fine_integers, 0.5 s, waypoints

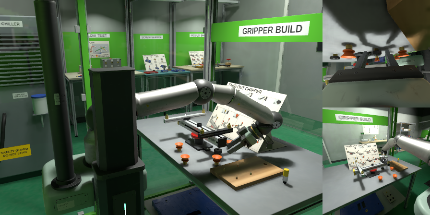R -3 -558 35, 46 61 -65, -80 61 0, 52. Base. Camera -831 186 518, 87 -42 -26, -44 -90 -1
-337,-55795,3489,-10314,20780,4743,5217,0,0,0

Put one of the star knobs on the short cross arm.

2677,-52016,2011,-9641,19504,5402,5217,-18,-1,0
